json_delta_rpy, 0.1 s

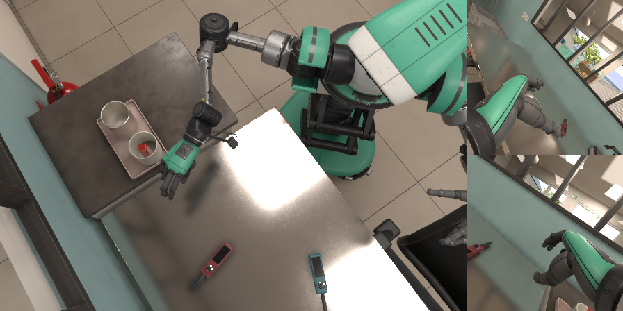R 551 -512 143, 60 -18 -78, 72 -30 62, 60, tips 15 9 124, 23 84 126, 6 84 125, -10 40 66, -22 39 60. L 522 144 281, 35 -92 -18, -93 -36 2, 96, tips 15 12 123, 21 -106 124, 4 -106 125, -13 -107 122, -28 -104 102. Camera 705 -310 1194, -25 -6 -97, -19 98 -1

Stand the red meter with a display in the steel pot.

{"right": {"position": {"x": 9.2, "y": 10.0, "z": -4.0}, "rotation": {"roll": -4.0, "pitch": 0.9, "yaw": 3.9}}}
